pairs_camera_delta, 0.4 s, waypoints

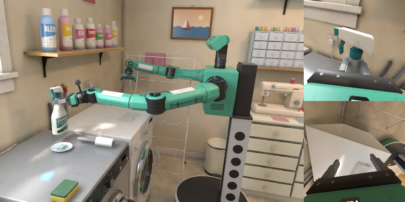R -213 -116 1955, -11 99 12, 96 7 27, 99. L -533 1 1261, -99 15 -3, -7 -25 97, 31. Camera 603, 4 -96 -27

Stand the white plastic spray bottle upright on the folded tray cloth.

R: position x=+0 y=+0 z=+0 rotation rx=+0.0 ry=+0.0 rz=+0.0 | L: position x=+2 y=-6 z=-1 rotation rx=+0.0 ry=-0.1 rz=+0.5 grip=-31
